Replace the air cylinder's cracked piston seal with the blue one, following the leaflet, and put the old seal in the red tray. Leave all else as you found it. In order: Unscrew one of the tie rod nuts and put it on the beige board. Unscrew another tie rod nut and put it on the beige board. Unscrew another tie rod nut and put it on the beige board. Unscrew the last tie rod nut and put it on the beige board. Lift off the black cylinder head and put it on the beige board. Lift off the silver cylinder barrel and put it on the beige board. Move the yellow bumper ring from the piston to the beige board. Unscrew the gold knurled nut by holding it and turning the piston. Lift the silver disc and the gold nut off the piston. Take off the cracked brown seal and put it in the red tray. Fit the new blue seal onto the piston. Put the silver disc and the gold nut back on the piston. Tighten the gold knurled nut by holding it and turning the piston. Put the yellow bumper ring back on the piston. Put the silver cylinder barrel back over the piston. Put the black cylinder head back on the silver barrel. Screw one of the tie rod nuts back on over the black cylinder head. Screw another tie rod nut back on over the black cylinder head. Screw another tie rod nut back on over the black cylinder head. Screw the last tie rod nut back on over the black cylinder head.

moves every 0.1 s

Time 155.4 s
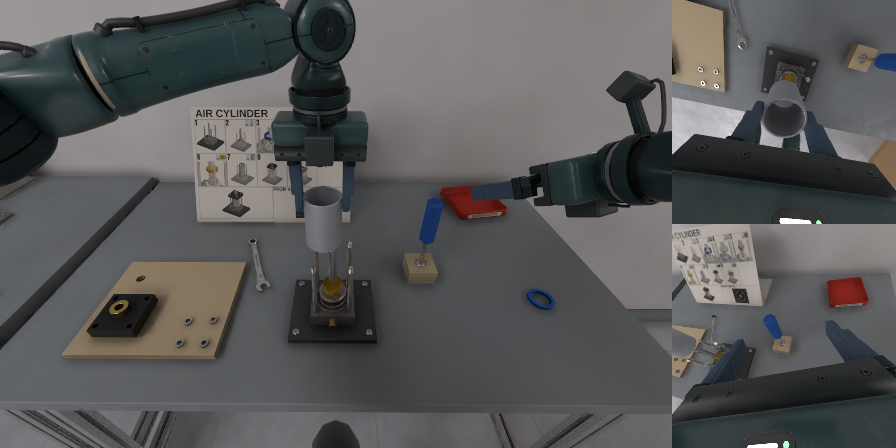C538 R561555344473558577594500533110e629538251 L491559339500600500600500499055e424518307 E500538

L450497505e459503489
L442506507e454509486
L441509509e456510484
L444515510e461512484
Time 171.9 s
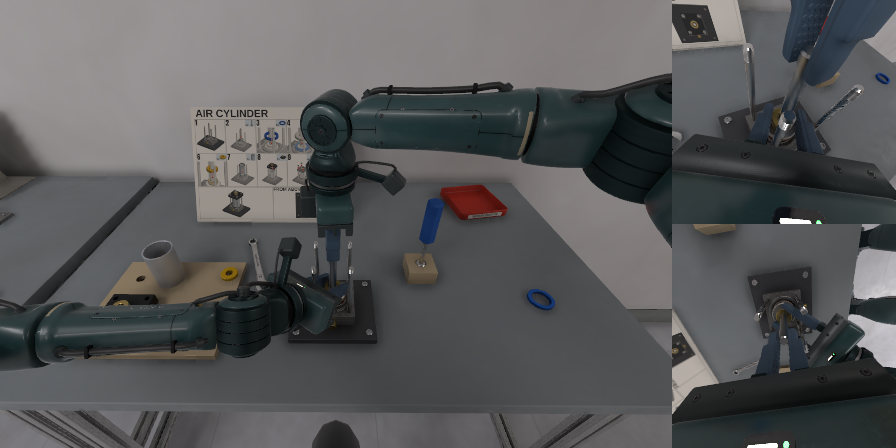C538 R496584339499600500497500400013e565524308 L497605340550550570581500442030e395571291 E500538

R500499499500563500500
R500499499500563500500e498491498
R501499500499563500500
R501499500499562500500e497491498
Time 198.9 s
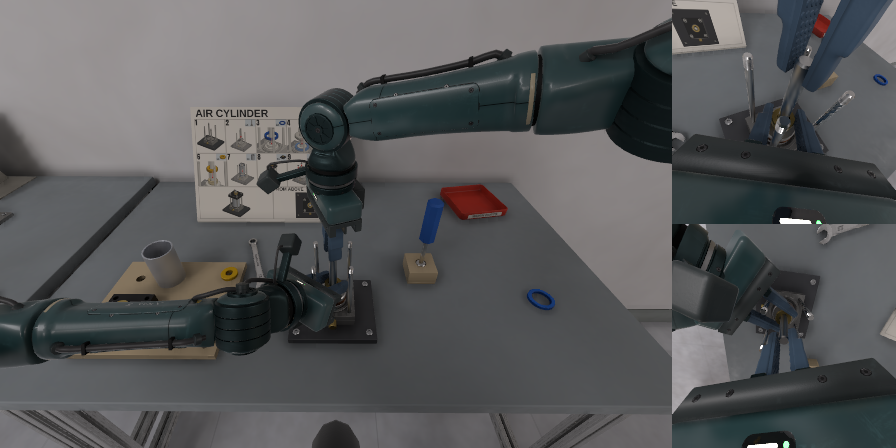C538 R496584339501600500467500594018e561512306 L497603340550550571581500442030e395570291 E500538

R500489499e500492497
R501476499500498500500e502487494 L500501500500500500515
R506466498500491500500e508486493 L500500500500500500512
R513466497500481500500e514488493 L500500500500501500521
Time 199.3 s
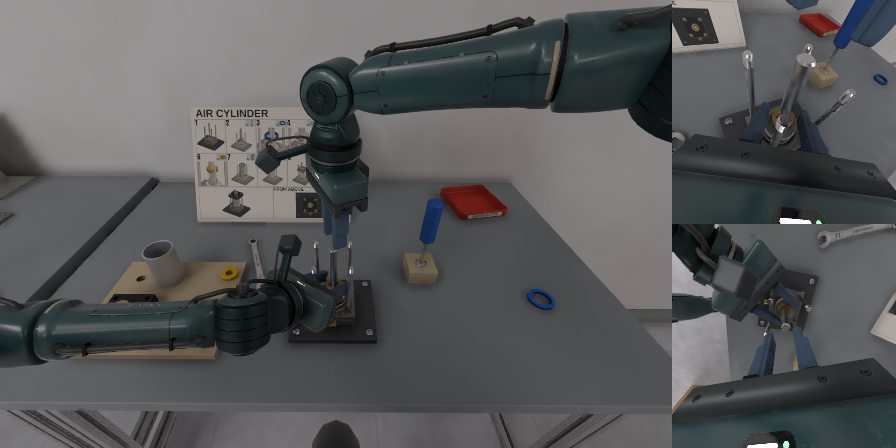C538 R498574338501600500459500591026e562509304 L497603340551550570581500442042e395570291 E500538

R521475497500468500500e523495494 L500500500500505500500
R528488496500458500500e529502495 L500501500500509500500
R532496496500452500500e532506495 L500502500500511500500
R533499497500451500500e532509495 L501501500500511500500
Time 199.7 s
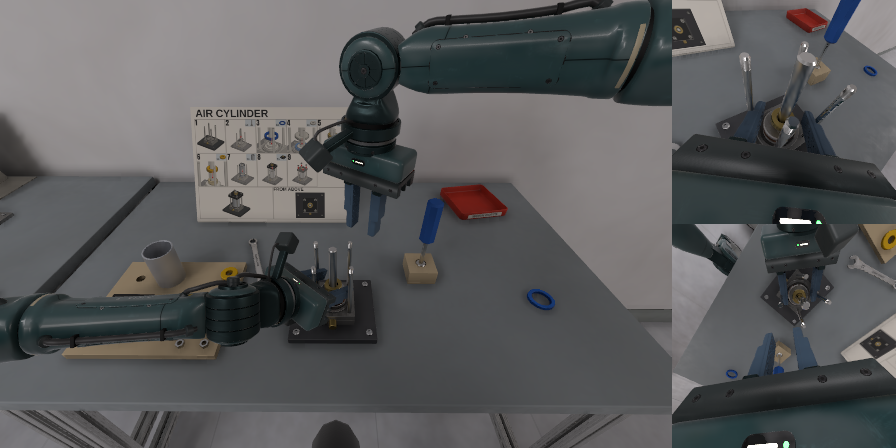C538 R509568337500600501414500551026e574508301 L497603340559550564573500432052e392567291 E500538

R532500498500450499500e530511495 L500501500500508500500
R531501499499450499500e527511494
R531501497499451500500e527510492 L500503500
R532501495500451500500e529510490 L500506500
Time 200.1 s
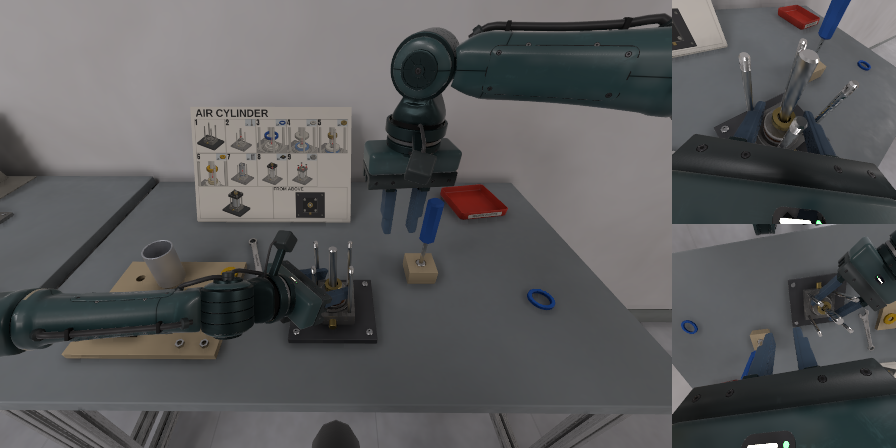C538 R522569336500600501401500483026e586512298 L498604340562550560570500428052e391565290 E500538

R533500494500450500500 L501507500
R533499495500451499500 L500506499
R529498497500456499500 L500504500
R525498497500463500500 L500502500500500500460
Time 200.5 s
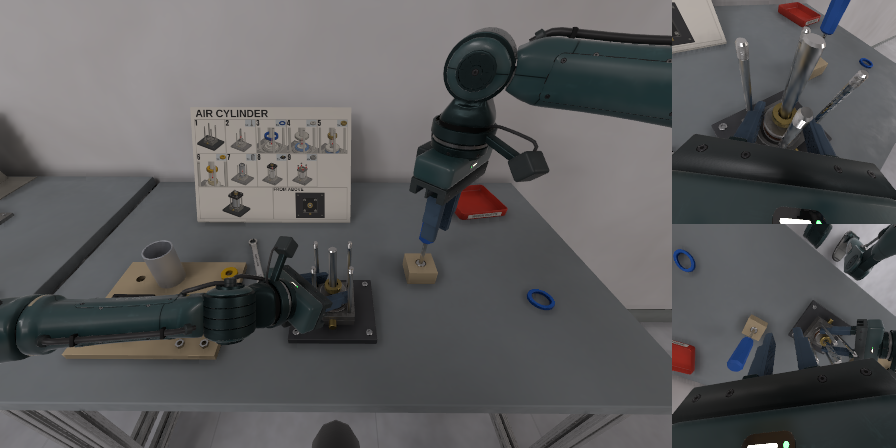C538 R535568334500600501433500426026e597517293 L498606340562550561570500428052e391567290 E500538

R517499498500474500500e512503492 L500501500500500500460
R509500499500484500500 L500501499500500500460
R503500500500492499500 L500501499500500500490
R501500500 L500501500499500500490
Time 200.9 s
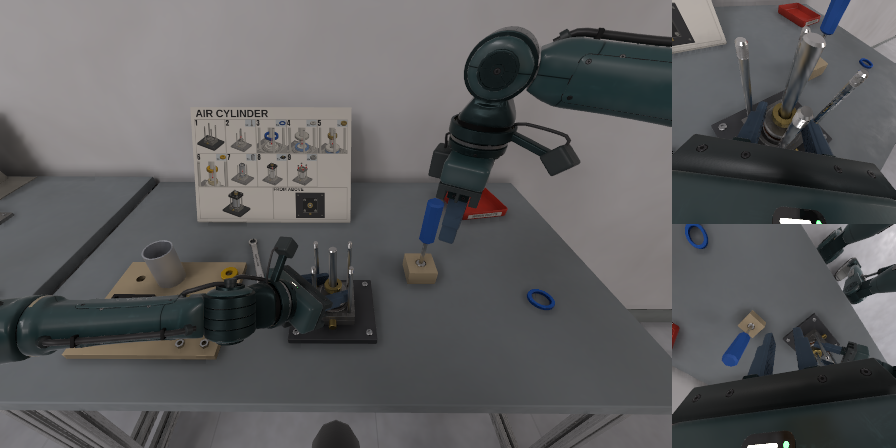C538 R538568333500600501450501413026e601518291 L498606340562550561570500428046e391567290 E500538

L500501500499500501490
hold
L500501500500500500500
hold
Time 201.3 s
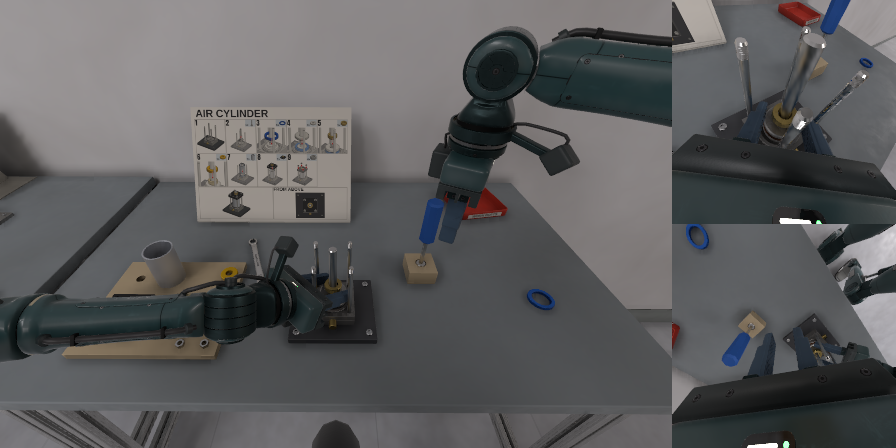C538 R538568333500600501450501414026e601518291 L498606340562550560570500428046e391567290 E500538

hold
hold
R500500500500489500500 L500496499
R500499500500476500500 L500491499
R500500500500464500500 L500487499
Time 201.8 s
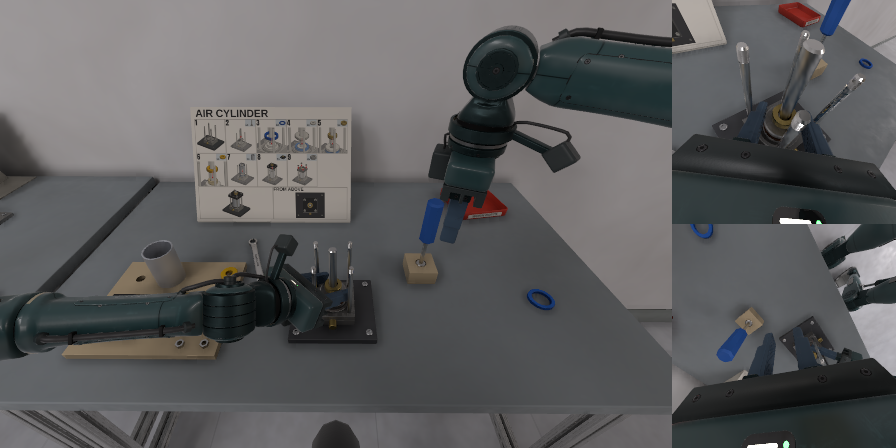C538 R538568333500600501464501407026e601519291 L498605340562550560570500428046e391566290 E500538

R500500500500457500500e500503501 L500486499
R500500500500453500500 L500482499
R500500500500452500500 L500477500
R500500499500452500500 L500471500
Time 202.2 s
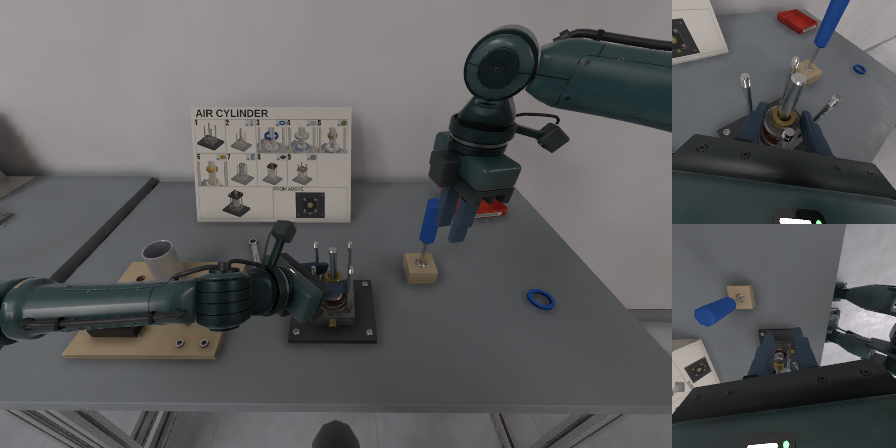C538 R538568333499600500528500404026e601521292 L498598340562550560570500428046e390561291 E500538

R500500500500452500500e500503501 L501466500
R500500500500452500500 L500463500
R500500500500452500500 L500463500
R500500500500452500500 L499464500
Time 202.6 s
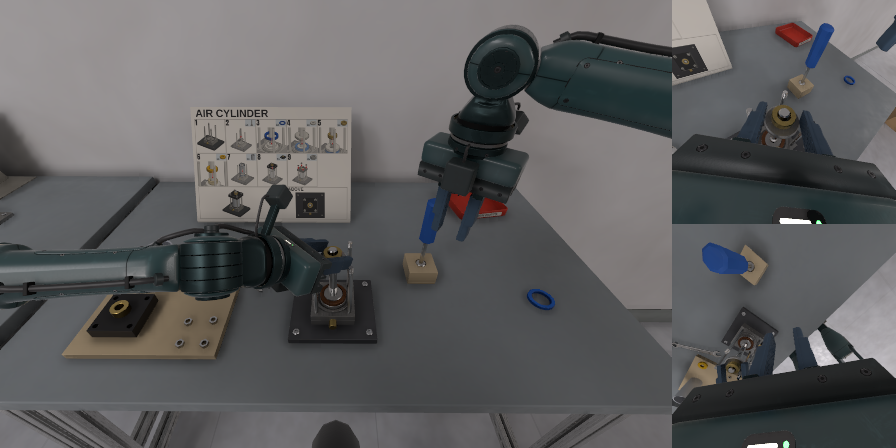C538 R538568333499600500583500444026e601523293 L498583340562550560570500428046e390552293 E500538

R500500500500455500500e500503501 L497467500500499500500
R500500500500463500500 L485475502500496500500
R499502500502472500505 L472484505500494500500
R499511502508481500500 L462494507500493500500
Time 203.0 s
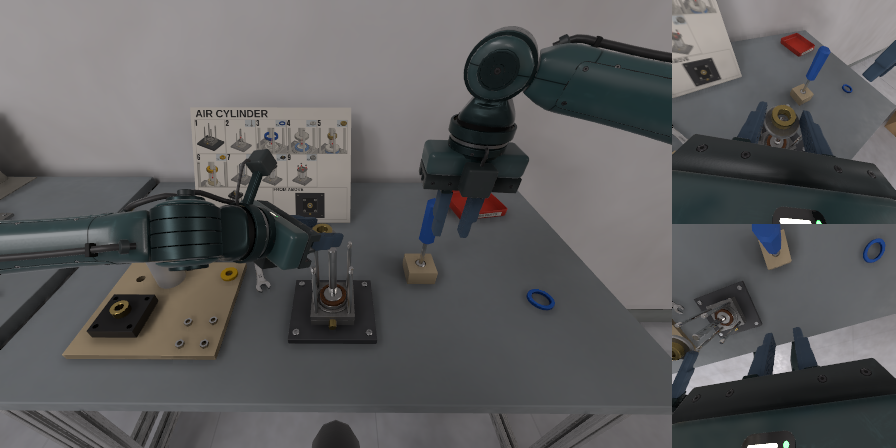C538 R539568333500600500600500494027e601525293 L492573341559550563573500432046e386545290 E500538

R498521504517486500507 L458499508501492500500
R496535505527485502500 L458502507500491500500
R491542505534481505506e528524478 L459502507500491500500
R483542501534479508500e525528478 L460501507500491500500
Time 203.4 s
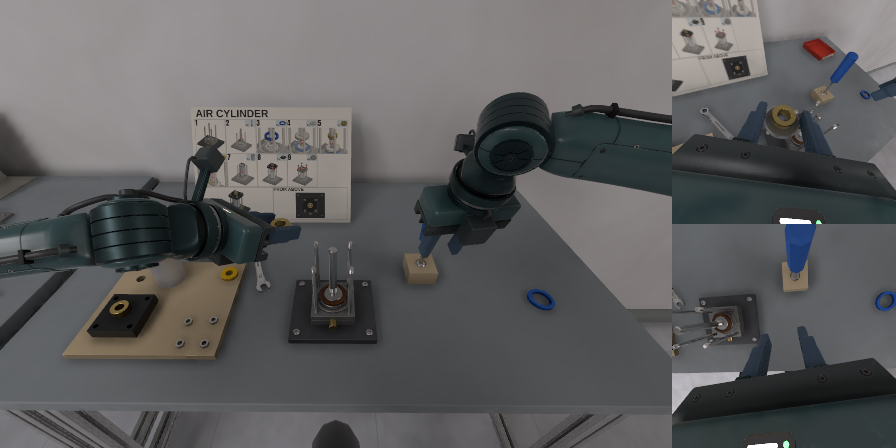C538 R537581335494594533598500518040e609532287 L475573344551550570581500441046e376544279 E500538

R475539496532477510506 L461501506500491500500
R467535489528477512500 L465500505500492500500
R462531484525477513505 L470499504500493500500
R457528482521477513500 L477499503500495500500
